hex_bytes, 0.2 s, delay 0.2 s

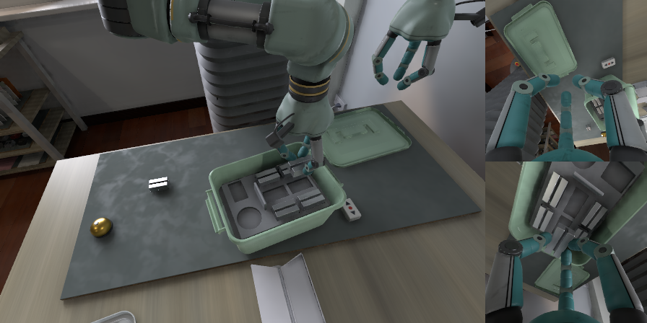R 88 376 321, 1 100 -3, -35 3 94, 22, tips 0 -33 147, 10 6 146, -11 6 146. L 296 293 452, 0 100 0, 35 0 -94, 23, tips 0 20 146, 17 -10 146, -17 -10 146. Base. Camera 554, -5 76 64, 100 7 0

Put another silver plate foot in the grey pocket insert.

808807890800800800F178008008008008008008008008007FB8007FF800800800D5C800800800800800800800800800800800800
